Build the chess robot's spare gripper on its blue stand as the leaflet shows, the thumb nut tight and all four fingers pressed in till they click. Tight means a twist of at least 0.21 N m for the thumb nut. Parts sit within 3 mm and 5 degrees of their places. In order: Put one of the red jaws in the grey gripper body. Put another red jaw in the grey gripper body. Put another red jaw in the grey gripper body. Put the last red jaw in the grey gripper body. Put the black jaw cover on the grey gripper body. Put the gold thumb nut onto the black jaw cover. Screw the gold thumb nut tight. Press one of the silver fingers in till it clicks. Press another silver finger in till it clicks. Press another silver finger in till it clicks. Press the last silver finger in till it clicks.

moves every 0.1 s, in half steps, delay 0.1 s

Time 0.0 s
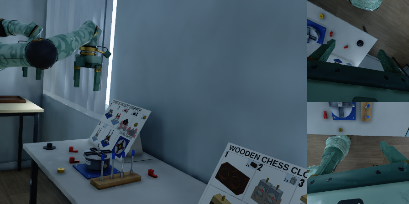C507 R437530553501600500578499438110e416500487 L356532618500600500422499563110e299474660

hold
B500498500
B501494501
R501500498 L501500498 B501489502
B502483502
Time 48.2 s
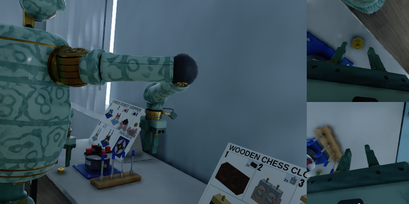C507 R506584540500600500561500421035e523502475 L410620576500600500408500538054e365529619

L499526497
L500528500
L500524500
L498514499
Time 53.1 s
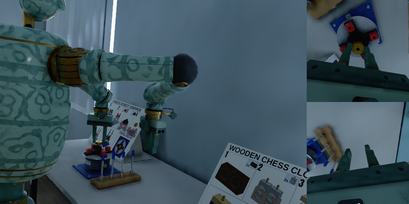C507 R505584540500600500561500421035e523502475 L447596592500600500400500502031e384513614

L498500499500536500500
L498498499500566500500
L498498499502592501500
L498498499502606501500
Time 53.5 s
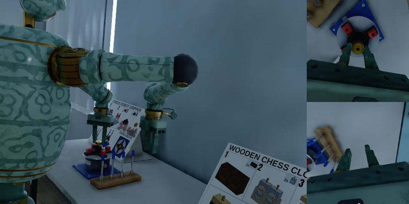C507 R506584540500600500561500421035e523502475 L447596592500600500407500537031e383516614

L496498500500608500500
L496498500500610500500
L496498500500608500500
L496498500500606500500
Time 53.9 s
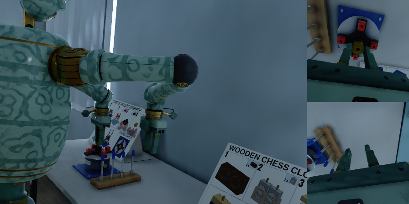C507 R506584540500600500561500421035e523502474 L447596592500600500462500592031e381521614

L496498500502608501500
L496498500502608501500
L496500500500608500500
L495500502502610501500
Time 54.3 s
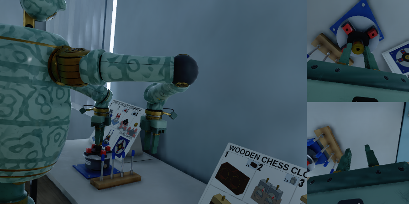C507 R506584540500600500561500421035e523502475 L447596592500600500540500592031e380525614

L495500502502608501500
L496500503502608501500
L496500503502608501500
L496500503500608500500
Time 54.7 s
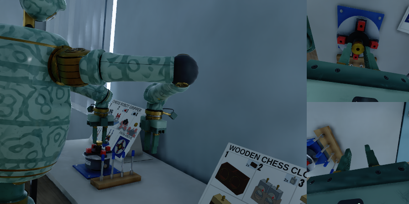C507 R506584540500600500561500421035e523502475 L447596592500600500594500535031e379528613

L496500503500608500500
L496500503501608498500
L496500503501608498500
L496500503501608498500
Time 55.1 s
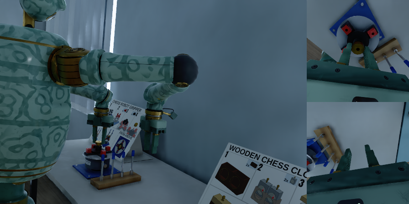C507 R506584540500600500561500421035e523502475 L447596592500600499591500458031e378532613

L496500503501608498500
L496500503501608498500
L496500503500608500500
L497500501500608500500
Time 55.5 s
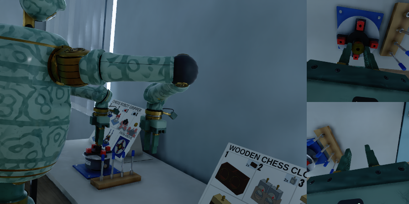C507 R506584540500600500561500421035e523502475 L447596592500600500533500406031e377535612

L497500501500608500500
L497500501500608500500
L497500501500602500500
L497500501500564500500
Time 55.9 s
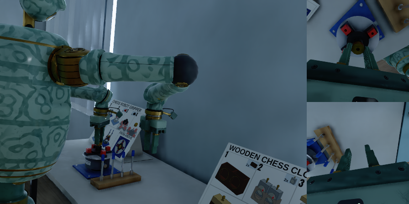C507 R506584540500600500561500421035e523502475 L447596592500600500455500410031e377538611

L497500501500524500500
hold
hold
L497500501500454500510
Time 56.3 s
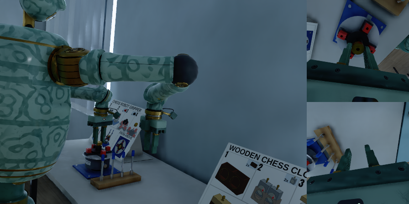C507 R506584540500600500561500421035e523502475 L447596592500600500439500421031e377538611

L497500501500408500509
L497498501500390500500
L500498500500390500500
L501498498500390500500
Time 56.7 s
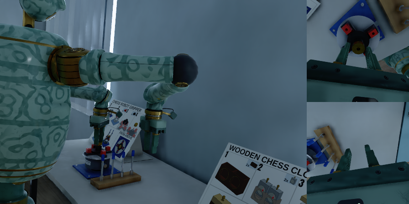C507 R506584540500600500561500421035e523502475 L447596592500600500496500400040e377536612

L501498498500390500500
L498500499500392500500
L498500499499392502500
L498498499500392500500
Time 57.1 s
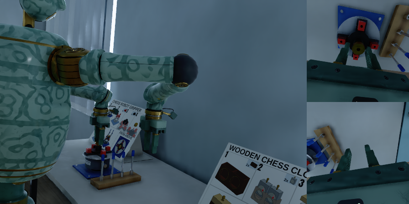C507 R506584540500600500561500421035e523502475 L447596592500600500570500428040e378532613

L500498500500390500500
L500498500500390500500
L500500500500392500500
L501498498500392500500
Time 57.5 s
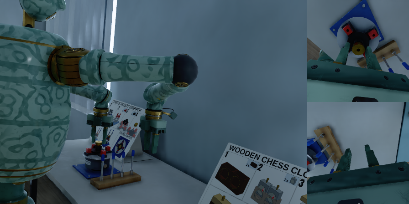C507 R506584540500600500561500421035e523502475 L447596592500600500600500501040e379529614

L498498499499392502500
L498498499500390500500
L500500500500390500500
L501500498500392500500
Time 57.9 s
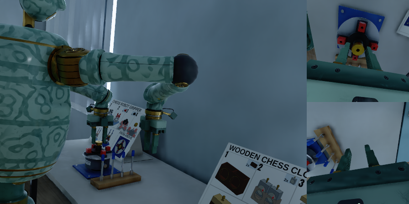C507 R506584540500600500561500421035e523502475 L447596592500600500568500573040e380525614

L500498500500392500500
L498498499500392500500
L498498499498390499500
L499500497498392499500
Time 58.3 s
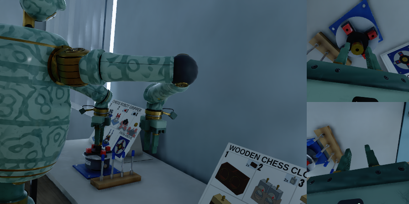C507 R506584540500600500561500421035e523502475 L447596592500600500496500600040e381521614

L500498500500392500500
L500498500500392500500
L500498500500390500500
L498500499500390500500
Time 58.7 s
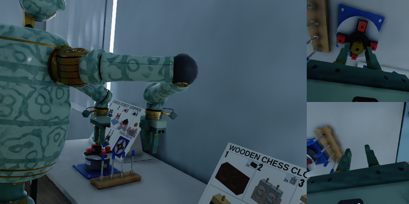C507 R506584540500600500561500421035e523502475 L447596592500600500425500566040e382517614

L498498499500392500500
L501498498498392499500
L501498498498396499500
L498500499500422500500
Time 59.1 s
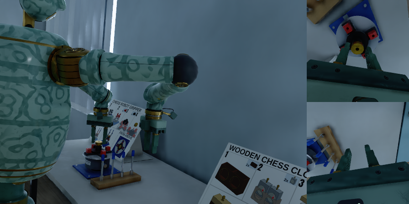C507 R506584540500600500561500421035e523502475 L447596592500600500400500492040e384513614

L500498500500454500500
L500500500500478500500
hold
L498498499
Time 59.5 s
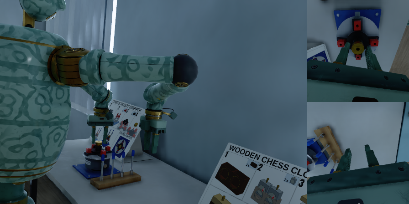C507 R506584540500600500561500421035e523502475 L447596592500600500408500461040e385511613

L498498499500502500460
hold
hold
hold
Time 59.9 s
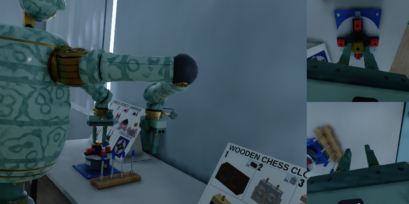C507 R506584540500600500561500421035e523502475 L447596592500600500408500462031e385511614

L498500499500508500500
L498500499500546500500
L498500499500586500500
L498500499500606500500
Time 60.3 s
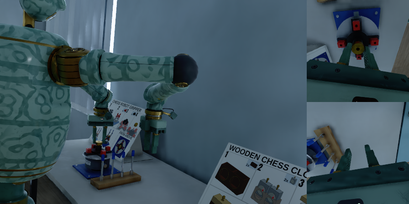C507 R506584540500600500561500421035e523502475 L447596592500600500401500483031e384513614

L498500499500612500500
L496500498500612500500
L496500498500610500500
L496500498500612500500
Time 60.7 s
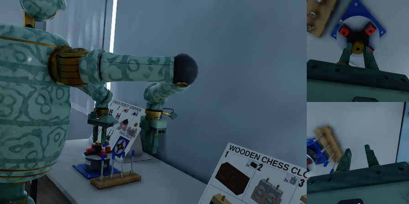C507 R506584540500600500561500421035e523502475 L447596592500600500420500560031e382518614

L496500500500612500500
L496500500500612500500
L496500500500612500500
L496500500500610500500
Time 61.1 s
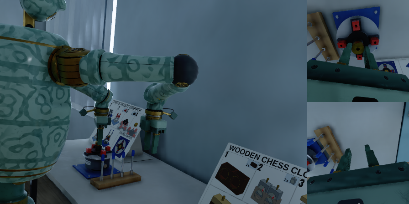C507 R506584540500600500561500421035e523502475 L447596592500600500491500600031e380523614

L496500500502610501500
L495500502502610501500
L495500502502612501500
L495500502502612501500
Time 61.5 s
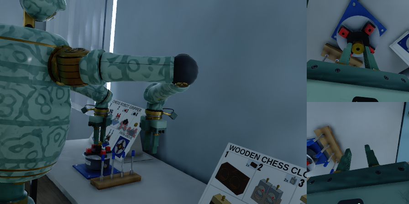C507 R506584540500600500561500421035e523502475 L447596592500600500566500575031e379527614

L495500502502612501500
L496500503502610501500
L496500503500612500500
L496500503501610498500
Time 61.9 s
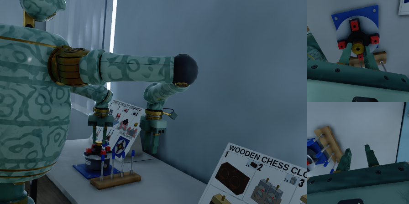C507 R506584540500600500561500421035e523502475 L447596592500600500600500503031e379530613

L496500503501612498500
L496500503501612498500
L496500503500610500500
L496500503500610500500
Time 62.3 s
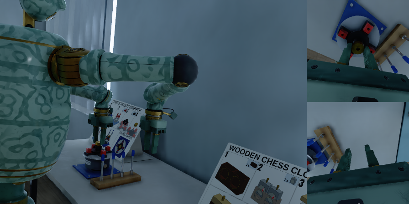C507 R506584540500600500561500421035e523502475 L447596592500600500570500428031e378534612

L496500503500612500500
L496500503500612500500
L497500501500612500500
L497500501500612500500
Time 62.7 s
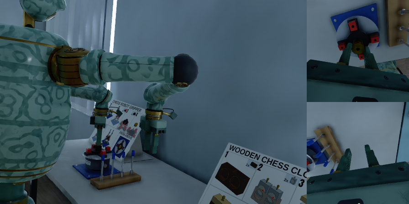C507 R506584540500600500561500421035e523502475 L447596592500600500495500400031e377537611

L497500501500602500500
L497500501500566500500
hold
L497500501500504500500
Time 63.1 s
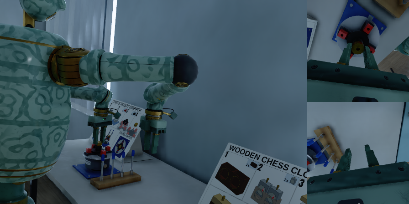C507 R506584540500600500561500421035e523502475 L447596592500600500439500420031e377539611

hold
hold
L497500501500454500510
L497500501500410500509
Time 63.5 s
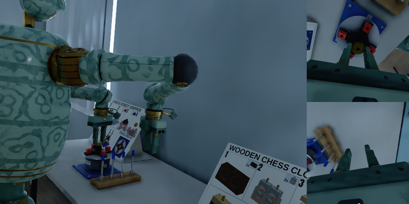C507 R506584540500600500561500421035e523502475 L447596592500600500441500419036e377538611

L500498500500390500500
L500498500500390500500
L498500499500392500500
L498500499500390500500
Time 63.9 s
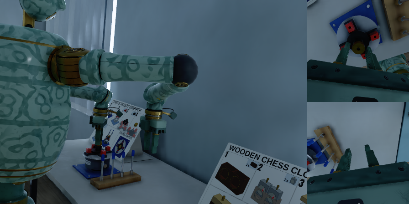C507 R506584540500600500561500421035e523502475 L447596592500600500517500401040e377535612

L500498500500390500500
L501498498500390500500
L501498498500392500500
L498500499500392500500
